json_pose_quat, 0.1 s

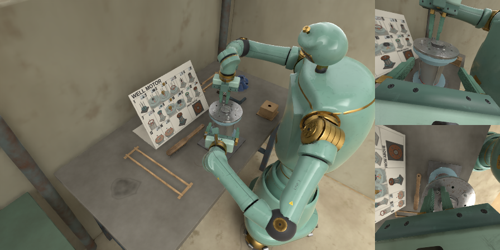R 428 -24 238, 0 0 -100, -100 6 0, 17. L 407 119 199, -3 -99 -14, -100 3 0, 108. Base. Camera 374 871 952, 18 -69 -70, -97 -24 -1
{"right": {"position": [0.428, -0.024, 0.238], "rotation": [0.000, -0.686, 0.727, 0.001], "gripper": 0.017}, "left": {"position": [0.407, 0.119, 0.199], "rotation": [0.472, 0.523, -0.543, 0.457], "gripper": 0.108}, "base": [0.000, 0.000, 0.000]}

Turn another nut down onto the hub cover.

{"right": {"position": [0.429, -0.024, 0.238], "rotation": [0.000, -0.830, 0.558, 0.001]}}
